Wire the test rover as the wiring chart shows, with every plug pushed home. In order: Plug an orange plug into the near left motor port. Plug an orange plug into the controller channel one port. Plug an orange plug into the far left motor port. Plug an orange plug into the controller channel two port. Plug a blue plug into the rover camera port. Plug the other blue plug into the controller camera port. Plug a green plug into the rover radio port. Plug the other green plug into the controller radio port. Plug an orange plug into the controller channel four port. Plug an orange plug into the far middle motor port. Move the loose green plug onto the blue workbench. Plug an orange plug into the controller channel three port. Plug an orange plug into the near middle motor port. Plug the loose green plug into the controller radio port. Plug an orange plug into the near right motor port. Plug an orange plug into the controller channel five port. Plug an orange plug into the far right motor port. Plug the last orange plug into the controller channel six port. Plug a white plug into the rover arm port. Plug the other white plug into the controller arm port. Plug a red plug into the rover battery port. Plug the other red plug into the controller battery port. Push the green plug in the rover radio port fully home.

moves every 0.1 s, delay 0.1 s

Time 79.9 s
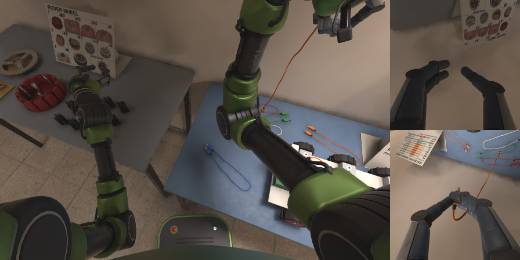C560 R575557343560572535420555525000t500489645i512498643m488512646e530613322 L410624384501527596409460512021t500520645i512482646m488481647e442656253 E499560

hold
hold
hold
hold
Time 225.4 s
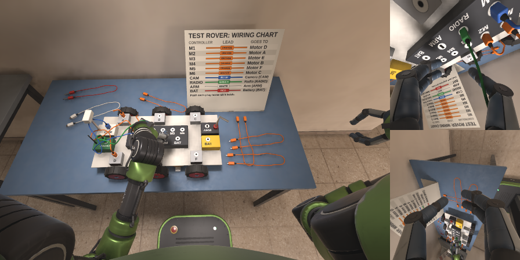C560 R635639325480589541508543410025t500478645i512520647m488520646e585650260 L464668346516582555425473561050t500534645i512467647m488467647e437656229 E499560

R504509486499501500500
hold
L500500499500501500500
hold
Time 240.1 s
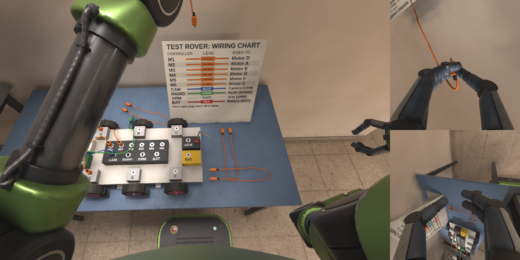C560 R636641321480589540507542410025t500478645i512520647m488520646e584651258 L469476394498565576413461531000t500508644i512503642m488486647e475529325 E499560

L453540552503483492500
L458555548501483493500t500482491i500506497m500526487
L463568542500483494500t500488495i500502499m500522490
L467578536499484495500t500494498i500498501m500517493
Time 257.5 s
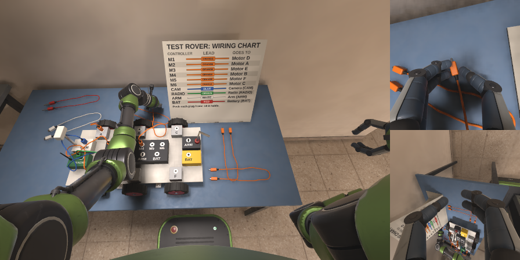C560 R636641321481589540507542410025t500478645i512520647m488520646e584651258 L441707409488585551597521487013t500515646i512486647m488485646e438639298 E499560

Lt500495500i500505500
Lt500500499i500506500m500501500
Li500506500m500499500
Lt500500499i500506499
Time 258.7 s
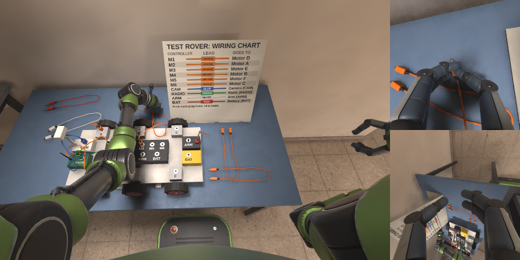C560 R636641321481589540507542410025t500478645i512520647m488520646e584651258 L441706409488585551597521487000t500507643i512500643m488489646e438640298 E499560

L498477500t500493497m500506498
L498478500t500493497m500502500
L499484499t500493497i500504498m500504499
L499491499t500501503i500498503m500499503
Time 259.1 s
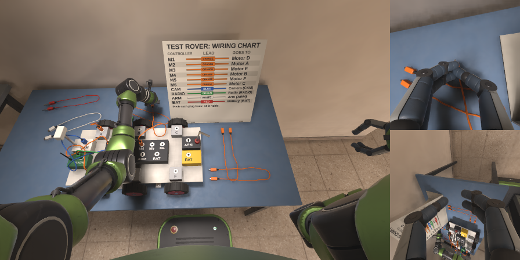C560 R636641321481589540507542410025t500478645i512520647m488520646e584651258 L441699409488585551597521487000t500505642i512498644m488496644e438640297 E499560

Lm500499503
Lt500500502m500500502
Lt500492496i500506497m500506497
Lt500482490i500514493m500514493
Lt500477485i500518490m500519490
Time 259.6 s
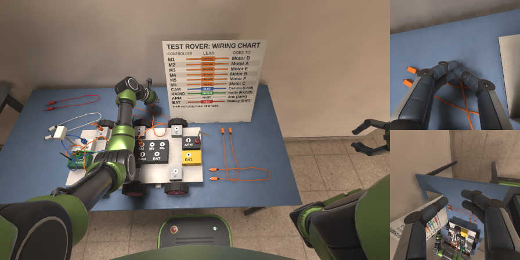C560 R636641321481589540507542410025t500478645i512520647m488520646e584651258 L441698409488585551597521487000t500505645i512497646m488496646e438640297 E499560

Lt500477485i500518490m500518490
L499498499t500483489i500513492m500513493
L500495499t500502498i500495499m500495499
L500493499t500524503i500477502m500481502
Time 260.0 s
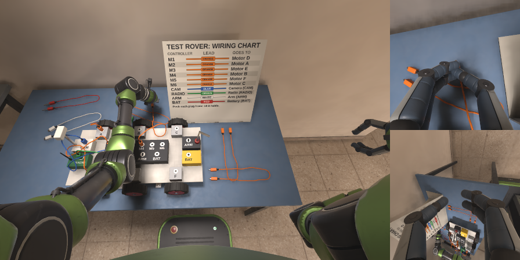C560 R636641321481589540507542410025t500478645i512520647m488520646e584651258 L441697409488585551597521487000t500502642i512498645m488498645e438640297 E499560

L500491498t500527503i500471502m500475502
L500491498t500528503m500473502
L500490499i500484501
L500491500i500492500m500490500
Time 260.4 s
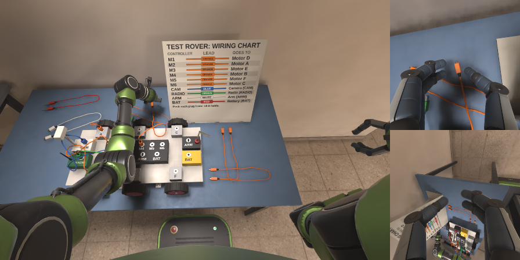C560 R636641321481589540507542410025t500478645i512520647m488520646e584651258 L441695409488585551597521487039t500529645i512473647m488474647e438640296 E499560

hold
hold
hold
hold
L499506498503501500500t500492500i500509500m500508500
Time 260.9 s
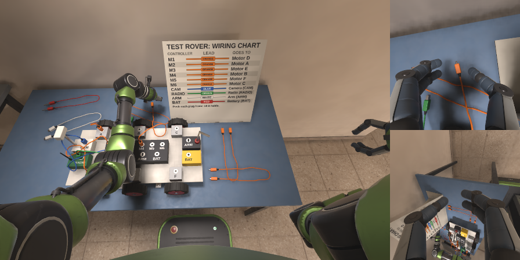C560 R636641321481589540507542410025t500478645i512520647m488520646e584651258 L441693409488585551597521487050t500534645i512467647m488467646e438640297 E499560

L499513498505502501500t500488500i500512500m500512500
L500522498507503501500t500488500i500512500m500512500
L500526499507503502500t500496499i500503499m500503499
L500527498505503501500t500488496i500510497m500509497
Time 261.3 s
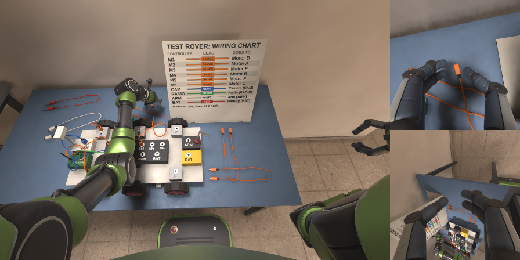C560 R636641321481589540507542410025t500478645i512520647m488520646e584651258 L441699409489582556596523486027t500522645i512478647m488478646e439642294 E499560

L499525498504502501500t500497499i500503499m500503499
L499519499t500489497i500509498m500509498
L499513499t500504503i500498502m500499502
L499507499t500497500i500503500m500502500
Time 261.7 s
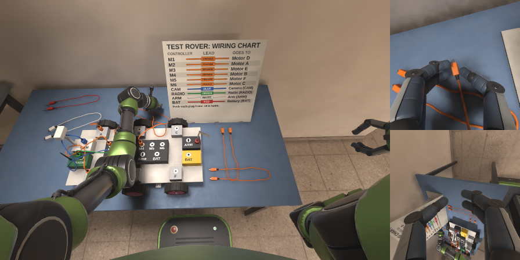C560 R636641321481589540507542410025t500478645i512520647m488520646e584651258 L441706409489580559596525485013t500515643i512484645m488484645e439642294 E499560

L499504499t500506503i500496502m500496502
Lt500504501
Lt500504501i500497501
hold
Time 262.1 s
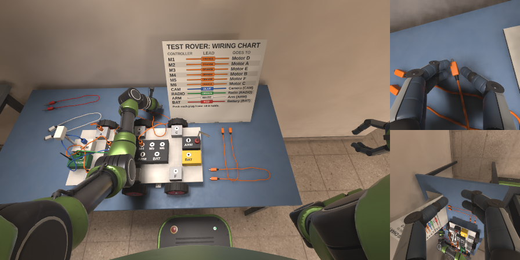C560 R636641321481589540507542410025t500478645i512520647m488520646e584651258 L441707409489580559596525485021t500520645i512482647m488481646e438642294 E499560

Lt500496500i500505500m500504500
Lt500495500m500505500
Li500505500m500505500
Lt500495500i500505500m500505500
Lt500495500i500505500m500505500
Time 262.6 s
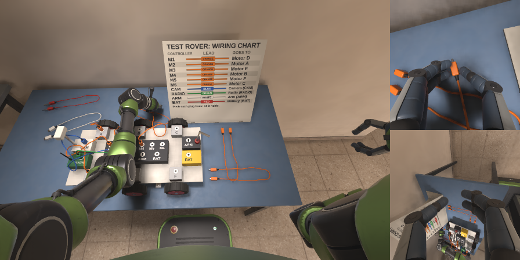C560 R636641321481589540507542410025t500478645i512520647m488520646e584651258 L441707409489580559596525485013t500516645i512486647m488485647e438642294 E499560

Lt500495500i500505500m500505500
Lt500500499i500506500m500501500
Lt500501500i500506500
Lt500498500i500501500m500503499
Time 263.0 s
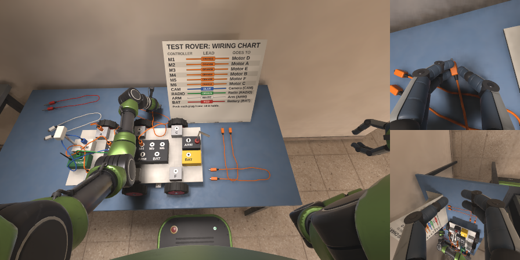C560 R636641321481589540507542410025t500478645i512520647m488520646e584651258 L441707409489580559596525485007t500513646i512492647m488487647e438642294 E499560

Lt500488495i500506496m500510496
Lt500479490i500511493m500516493
Lt500480490i500512494m500517493
Lt500483492i500507497m500519492
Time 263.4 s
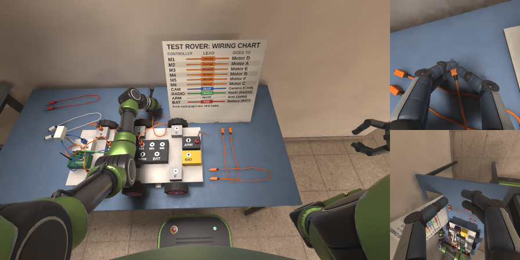C560 R636641321481589540507542410025t500478645i512520647m488520646e584651258 L441707409489580559596525485001t500510644i512496644m488487647e438642294 E499560

Lt500486493i500506497m500521491
L500498498m500522490
L499495498t500486493i500506497
L499492498t500485493i500506497m500523489
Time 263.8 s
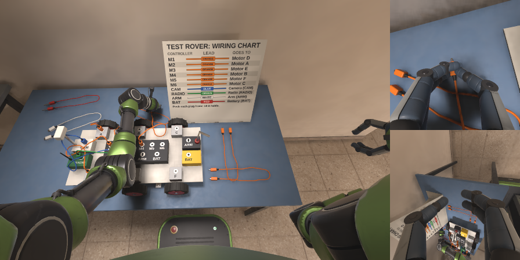C560 R636641321481589540507542410025t500478645i512520647m488520646e584651258 L441707409489580559596525485000t500508643i512501642m488486648e439642294 E499560

L499485499
L500480499t500484492i500507497m500524489
L500477500
L501478500i500507496m500524488
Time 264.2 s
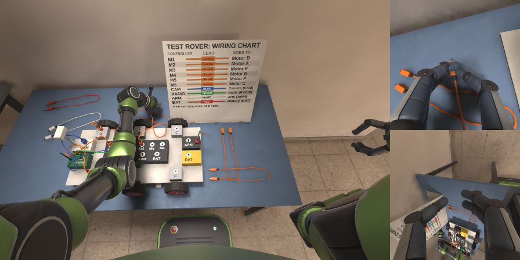C560 R636641321481589540507542410025t500478645i512520647m488520646e584651258 L441703409489580559596525485000t500508644i512501642m488486648e439643293 E499560

L500484500t500483491i500508496m500525488
L500491499
Lt500482491m500526488
hold
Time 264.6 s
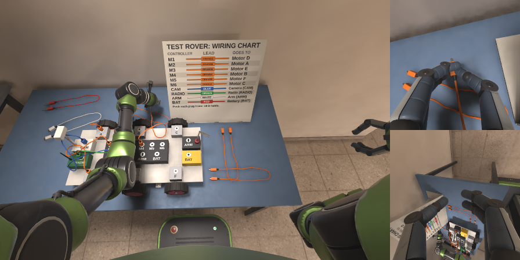C560 R636641321481589540507542410025t500478645i512520647m488520646e584651258 L442698409489580559596525485000t500508644i512502642m488486648e439643293 E499560

Lt500481490i500508495m500527486
Li500509495
L499491499t500480489m500528485
L499475498i500509495
L498456498
L498439498
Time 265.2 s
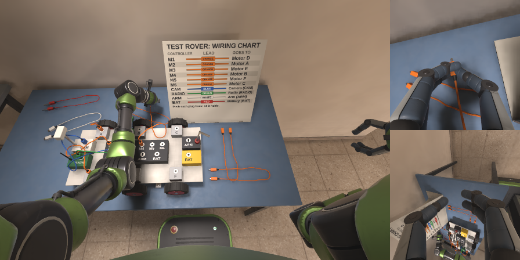C560 R636641321481589540507542410025t500478645i512520647m488520646e584651258 L441692409489580559596525485000t500508644i512502642m488486647e439643292 E499560

L498427498
L499420496
L499417493498499499500
L498415489496497497500
